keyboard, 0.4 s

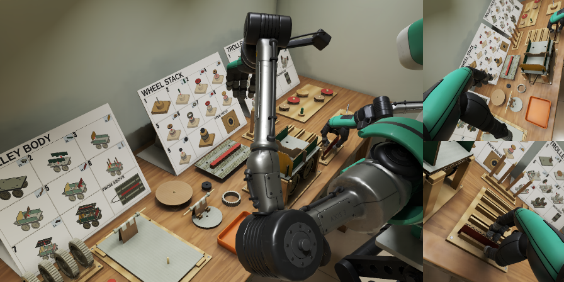R 423 779 1157, -11 99 8, -79 -14 60, 15, tips 16 32 125, 24 61 125, 6 62 125, -10 40 66, -21 39 60. L 91 398 732, 0 100 0, 13 0 -99, 96, tips 15 12 123, 21 -106 124, 4 -106 125, -13 -107 122, -28 -104 102. Base. Camera 812, 0 55 83, 100 -1 0

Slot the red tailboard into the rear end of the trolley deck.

R> x13 thumb -1 8 1 index 0 -7 0 middle 0 -8 0
